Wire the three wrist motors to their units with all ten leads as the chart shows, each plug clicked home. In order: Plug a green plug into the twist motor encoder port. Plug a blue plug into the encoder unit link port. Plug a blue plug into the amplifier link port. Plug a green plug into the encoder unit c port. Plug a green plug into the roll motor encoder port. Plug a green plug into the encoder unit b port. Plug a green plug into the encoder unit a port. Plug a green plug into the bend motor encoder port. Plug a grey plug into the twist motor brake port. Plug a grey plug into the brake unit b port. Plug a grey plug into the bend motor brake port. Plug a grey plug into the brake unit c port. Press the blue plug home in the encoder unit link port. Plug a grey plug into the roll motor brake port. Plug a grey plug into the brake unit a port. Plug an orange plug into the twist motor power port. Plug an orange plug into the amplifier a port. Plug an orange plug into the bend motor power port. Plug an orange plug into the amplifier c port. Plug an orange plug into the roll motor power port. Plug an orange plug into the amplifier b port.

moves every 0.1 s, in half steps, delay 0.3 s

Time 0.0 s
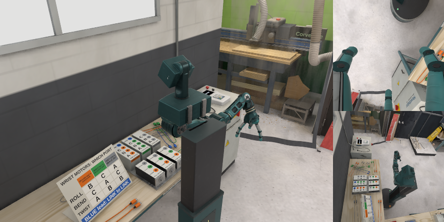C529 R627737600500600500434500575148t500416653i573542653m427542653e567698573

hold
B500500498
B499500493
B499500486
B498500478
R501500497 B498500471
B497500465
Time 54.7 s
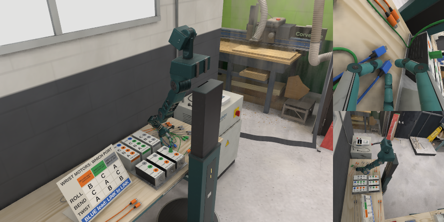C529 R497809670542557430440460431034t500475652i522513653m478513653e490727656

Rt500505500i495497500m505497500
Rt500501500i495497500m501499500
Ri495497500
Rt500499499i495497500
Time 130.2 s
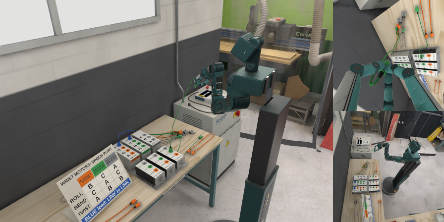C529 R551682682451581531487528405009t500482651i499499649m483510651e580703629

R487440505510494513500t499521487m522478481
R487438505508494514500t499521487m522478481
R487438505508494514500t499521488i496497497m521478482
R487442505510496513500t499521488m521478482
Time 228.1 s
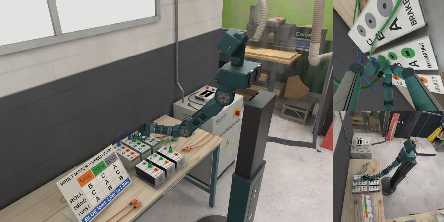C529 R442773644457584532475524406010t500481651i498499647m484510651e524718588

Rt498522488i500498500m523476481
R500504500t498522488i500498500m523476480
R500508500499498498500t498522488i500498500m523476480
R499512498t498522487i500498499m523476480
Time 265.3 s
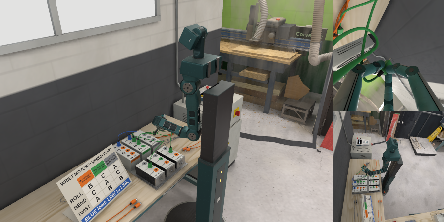C529 R479754681490518598457411512010t500481653i501501645m483510653e538736604

R479498476500480478500
R488500486499486487500
hold
hold
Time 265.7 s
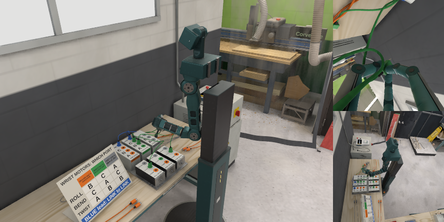C529 R474753676477521595441420503010t500481653i501501645m483510653e540736604

R502498499
hold
hold
hold
R500500500
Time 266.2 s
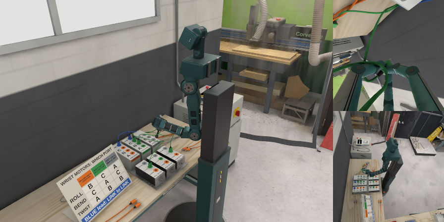C529 R473753675474522594438422501010t500481653i501501645m483510653e540736604

hold
R499500498501500497500
R497500493503496492500
R495500489505494491500
R495500489505494491500
R496500491505494491500
R494500490504494490500
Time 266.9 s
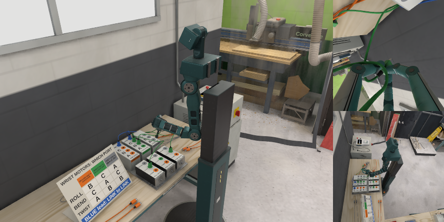C529 R473753674473522594436423500010t500481653i501501645m483510653e540736604

R494500490504494490500
R494498490505494491500
R496500491505494491500
R496500491504494490500
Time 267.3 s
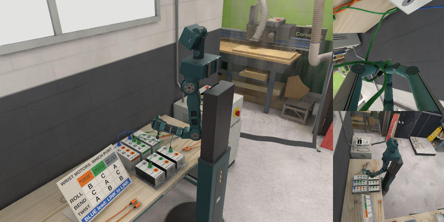C529 R472753672471520593431428494010t500481653i501501645m483510653e541736605

R495500489504494490500
R494498490505494491500
R494498490505494491500
R494498490505494491500
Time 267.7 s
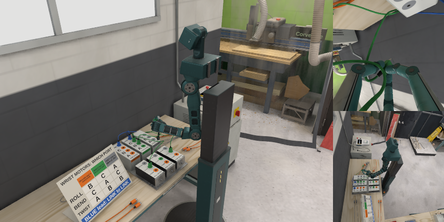C529 R470753670468519593427433488010t500481653i501501645m483510653e541736605

R495500489507494491500
R495500489505492491500
R495500489504494490500
R495500489504494490500t500517493i498499499m520488489
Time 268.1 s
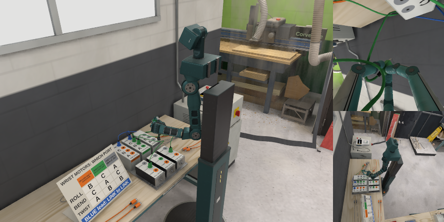C529 R469753668465518592423438483010t500481653i501501645m483510653e541736606

R494500490505494491500t500519491i496498497m523487487
R494500490505494491500t500521489i494496495m526485484
R494500490505494491500t500523488i492496494m529484482
R495500489504494490500t500525486i493496494m531482479
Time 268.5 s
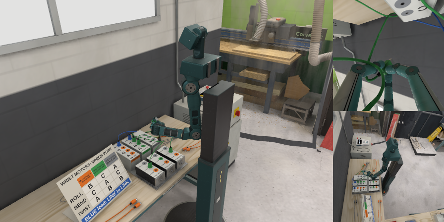C529 R468753665462517591420445477010t500481653i501501645m483510653e541736607

R495500489504494490500i495497496
R494498490505492491500i496498498
R494498492505494491500
R496500491506494489500
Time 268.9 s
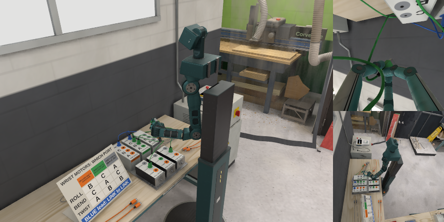C529 R466753663459516590418451471012t500481653i495497640m483510653e541736607

R495500489507494491500
R495500489505494491500
R495500489505494491500
R495500489504494490500
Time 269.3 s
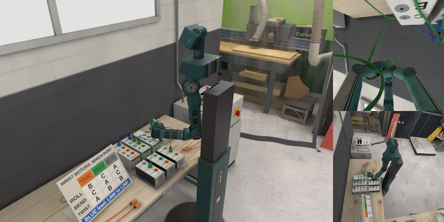C529 R465753661456515589416458466014t500481653i493496639m483510653e541736607

R495500489504494490500
R494498490505492491500
R494500490505492491500
R495500489504494490500
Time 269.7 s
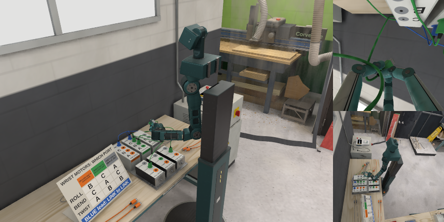C529 R464753659454515587415465461015t500482653i492495638m483510653e541736608

R495498489505494491500
R494498490505494491500
R496500491505494491500
R496500491504494490500
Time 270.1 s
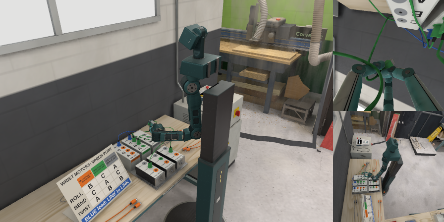C529 R462753657450515586415473455015t500482653i491495638m483510653e541736608

R496500491504494490500
R494498490505494491500
R494500490505494491500
R495500489504494490500
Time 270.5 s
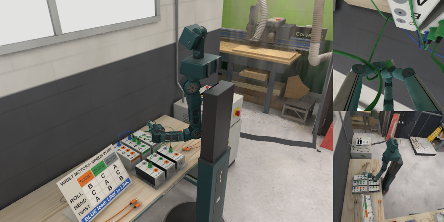C529 R461753655448515584415480451015t500482653i491495638m483510653e541736609

R495498489506492489500
R495498489507492491500
R496500491505494491500
R496500491505494491500
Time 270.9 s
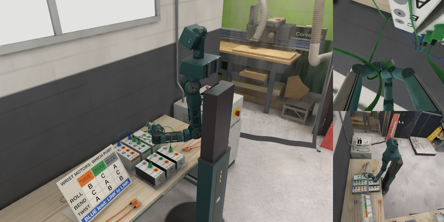C529 R460753653445516582416487447015t500482653i491495638m483510653e541736609

R494500490505494491500
R494500490504494490500
R494498490504494490500
R495498489505494491500
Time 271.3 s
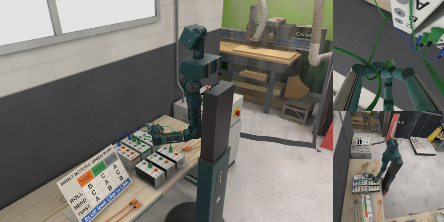C529 R458753651442516580418495442015t500482653i491495638m483510653e541736609

R495498487505494491500
R495498487505494491500
R495500489504492490500
R495500489504492490500
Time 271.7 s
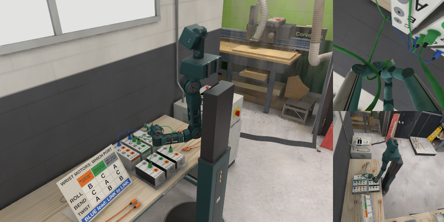C529 R457753649440517578421503439015t500482653i491495638m483510653e541736610

R495498489505494491500
R495498489505494491500
R495500489504494490500
R496500491504494490500
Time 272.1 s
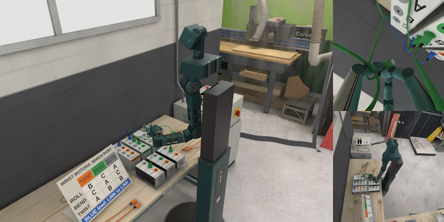C529 R455753646438519576425511435015t500482653i491495638m483510653e541736610

R495498489507494491500
R497498488507494491500
R497500488505494491500
R496500491505494491500
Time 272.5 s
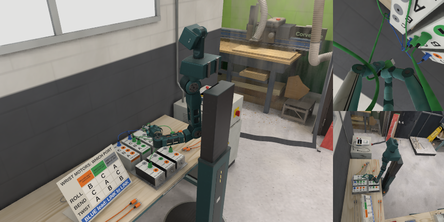C529 R454753644436520574428518433015t500482653i491495638m483510653e540736610

R496498491504494490500
R495498489504494490500
R495498489505494491500
R496500491505494491500
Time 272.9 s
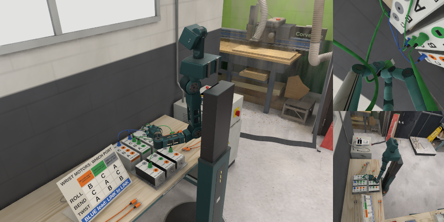C529 R453753642434521572432526431015t500482653i491495638m483510653e540736611

R496500491504494490500
R495500489504492490500
R495498489505492491500
R495498489505494491500
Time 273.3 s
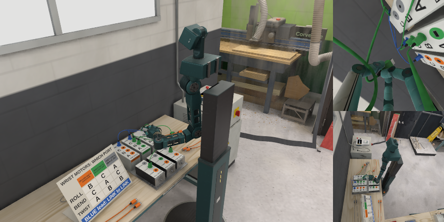C529 R452752640433523570437533429015t500482653i491495638m483510653e540736611

R495498489504494490500
R495498489504494490500
R495500489505494491500
R496500491505494491500
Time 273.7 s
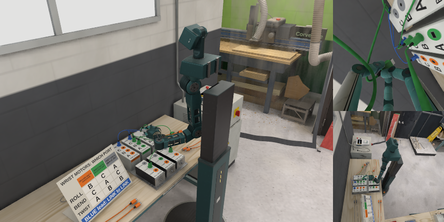C529 R450753638431525568443539428015t500482653i491495638m483510653e541736611

R499498492
R500498496
hold
hold
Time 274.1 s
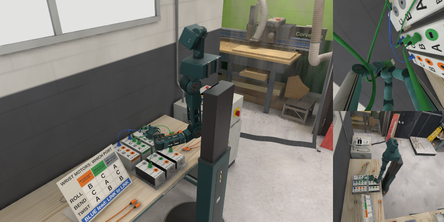C529 R449753636430527566450546427015t500482653i491495638m483510653e541736612

hold
hold
hold
hold
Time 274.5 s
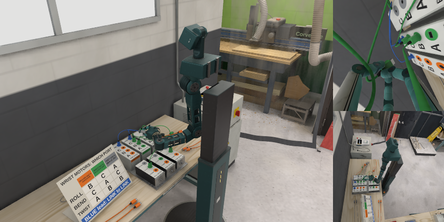C529 R449753636429527565450546427015t500482653i491495638m483510653e541736612

hold
hold
hold
hold
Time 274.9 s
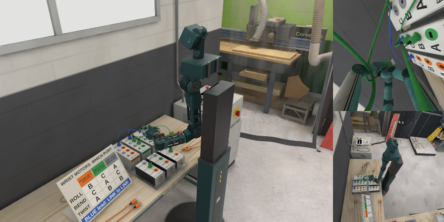C529 R449753636429527565450546427015t500482653i491495638m483510653e541736612

hold
hold
R503498501
R502496506499502503500
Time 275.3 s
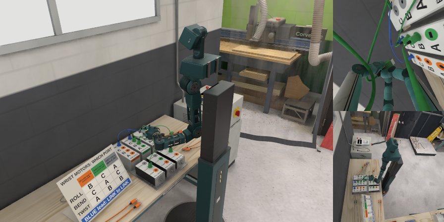C529 R449753636429527565450546427015t500482653i491495638m483510653e541736612

R502494510497504503500
R502494510496506506500
R502494510496506506500
R501496508496504506500
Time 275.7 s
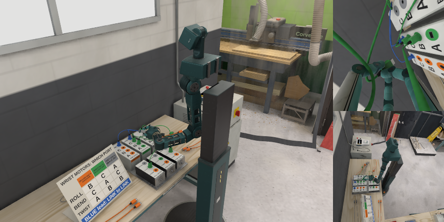C529 R449752636429527565450546427015t500482653i491495638m483510653e541736612

R501494508496504506500
R504494509496504506500
R504494509496504506500
R502496510498504505500
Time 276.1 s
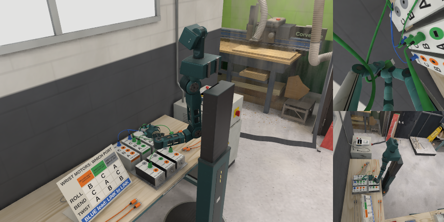C529 R449751639431526567445541427015t500482653i491495638m483510653e540736611

R501496508498504505500
R501496508496504506500
R500494511496504506500
R500494511496504506500
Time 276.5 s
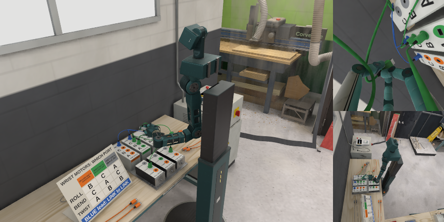C529 R449750641431524568441537428015t500482653i491495638m483510653e540736611

R500496511496504506500
R502496510496504506500
R500494511498504505500
R500494511498506505500
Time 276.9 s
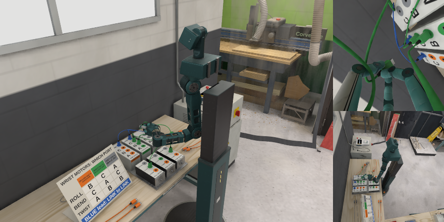C529 R449749643432523570438532429015t500482653i491495638m483510653e540736610

R501496513496506506500
R503498512496504506500
R502496510497504508500
R504496509497504508500
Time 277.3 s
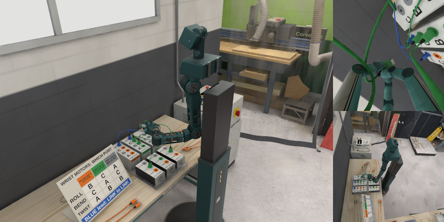C529 R450748645434522571434528430015t500482653i491495638m483510653e539736610

R504496509496504506500
R504496509496504506500
R502498510498504505500
R502498510498504505500
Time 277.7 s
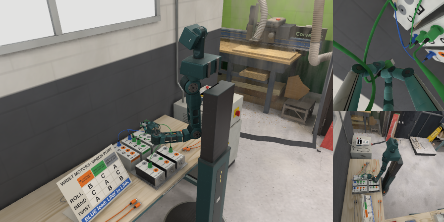C529 R450747648435521573431522432015t500482653i491495638m483510653e539736609

R502496510496504506500
R502496510496504506500
R502496510496504506500
R502496510496504506500
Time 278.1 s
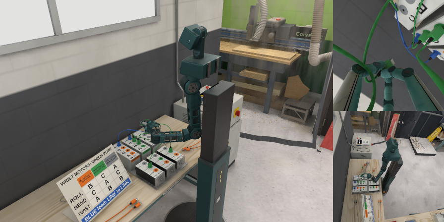C529 R451747650436520574428518433015t500482653i491495638m483510653e539736609

R502496510496504506500
R502496510497504508500
R502496510499504507500
R505498511498504505500
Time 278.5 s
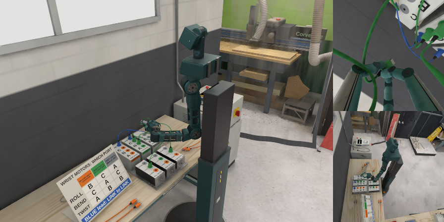C529 R451746652437519575425512435015t500482653i491495638m483510653e539736608

R505498511496506506500
R502496510496506506500
R502494510496504506500
R503496512496504506500
